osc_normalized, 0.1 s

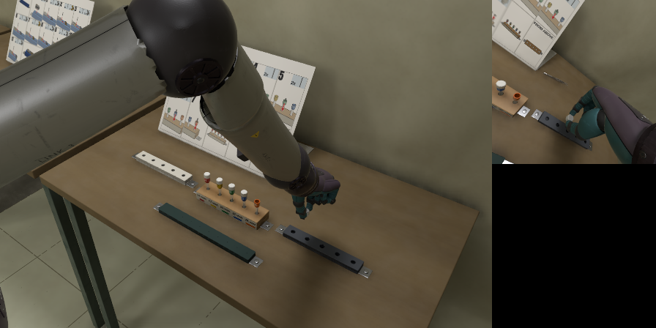R 692 -6 101, 6 2 -100, 96 26 6, 3, tips 15 33 124, 16 59 126, 7 45 65, -10 42 58, -21 41 52. Base. Camera 181 -443 725, 50 62 -61, 78 -63 0

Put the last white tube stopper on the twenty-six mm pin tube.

[-0.040, 0.127, 0.005, 0.000, 0.000, 0.000, 1.00, 0.000, 0.000, 0.000, 0.000, 0.000, 0.000, 0.000, 0.000, 0.000, 0.000, 0.000, 0.000, 0.000, 0.000, 0.000, 0.000, 0.000, 0.000]
